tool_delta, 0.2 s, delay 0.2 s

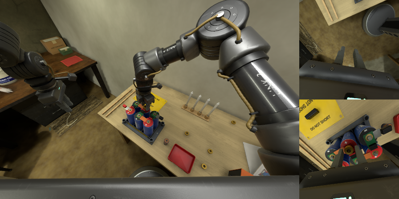R -25 485 360, 0 100 0, 60 0 -80, 35. L -373 372 273, 0 100 0, 36 0 -93, 27. Base. Camera 675, 0 76 65, 100 0 0

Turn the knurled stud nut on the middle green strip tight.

R500500500500500386500 L500500500 B500500500
